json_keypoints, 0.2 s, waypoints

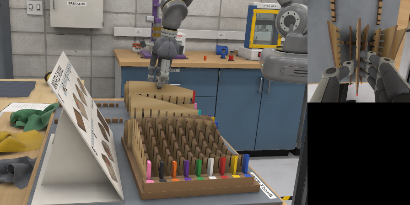R 531 26 136, 14 -2 -99, 36 -93 7, 0, tips 0 -13 175, 30 9 178, 0 10 178, -30 11 178. Base. Camera 275 1353 428, 19 -94 -27, -98 -21 5
{"arm": {"points": [513.9, 28.7, 254.7, 527.6, 35.3, 135.3, 534.9, 16.6, 136.8], "thumb": [0.0, -13.4, 175.3], "index": [30.3, 9.3, 177.8], "middle": [0.0, 10.1, 177.7], "ring": [-30.3, 10.7, 177.5]}, "base": [0.0, 0.0, 0.000]}

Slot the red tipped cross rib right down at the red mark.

{"arm": {"points": [514.2, 28.6, 294.7, 527.6, 35.3, 175.2, 534.9, 16.8, 176.7], "thumb": [0.0, 14.0, 160.0], "index": [30.3, -6.0, 171.0], "middle": [0.0, -3.6, 171.8], "ring": [-30.3, -3.4, 171.5]}}
